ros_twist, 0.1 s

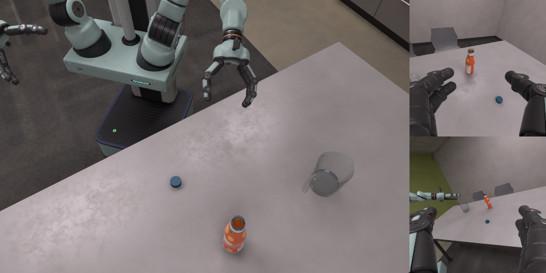R 492 -67 390, 29 96 -7, 86 -29 -42, 152, tips 0 -92 177, 15 90 178, -15 90 178. L 451 586 343, 88 18 -43, 28 -94 19, 99, tips 0 65 177, 15 -56 178, -15 -56 178. Camera 1088 688 1085, -54 -15 -83, -27 96 0

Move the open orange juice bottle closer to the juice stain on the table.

right_twist: {linear: {x: 0.000, y: 0.000, z: 0.000}, angular: {x: 0.00, y: 0.00, z: 0.00}}
right_gripper: {position: 0.152}
right_thumb: {thumb_x: 0.000, thumb_y: 0.000, thumb_z: 0.000}
right_index: {index_x: 0.000, index_y: 0.000, index_z: 0.000}
right_middle: {middle_x: 0.000, middle_y: 0.000, middle_z: 0.000}
left_twist: {linear: {x: 0.202, y: 0.053, z: -0.066}, angular: {x: -0.01, y: 0.38, z: 0.18}}
left_gripper: {position: 0.081}
left_thumb: {thumb_x: 0.000, thumb_y: -0.029, thumb_z: 0.000}
left_index: {index_x: 0.000, index_y: 0.032, index_z: 0.000}
left_middle: {middle_x: 0.000, middle_y: 0.032, middle_z: 0.000}
